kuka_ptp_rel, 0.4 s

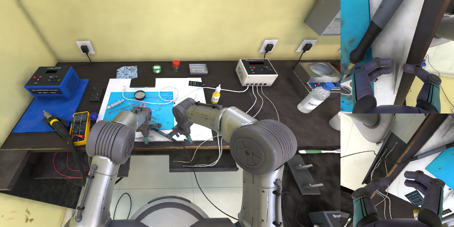R joints 145 0 32 95 -21 -56 -1, 334 -51 106, 0 0 -100, 77 64 0, 20, tips 0 -16 84, 8 15 85, -8 15 85. L joints 130 -14 4 84 7 -45 13, 389 97 13, 1 0 -100, -100 -8 -1, 15, tips 0 14 82, 8 -13 84, -8 -12 83. Torso joints 174. Camera 54 -1 644, 59 -1 -80, -2 -100 0

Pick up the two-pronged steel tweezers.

R: PTP_REL {A1 -1.35, A2 -2.06, A3 0.42, A4 -2.91, A5 1.21, A6 -0.63, A7 1.78}
R: GRIP(19.4)
L: PTP_REL {A1 10.77, A2 5.55, A3 -1.34, A4 2.96, A5 -2.01, A6 -8.35, A7 -3.81}
L: GRIP(19.8)
L: SET_thumb({thumb_x 0.0, thumb_y 2.4, thumb_z 1.4})
L: SET_index({index_x 0.0, index_y -1.7, index_z 0.9})
L: SET_middle({middle_x 0.0, middle_y -2.5, middle_z 1.1})
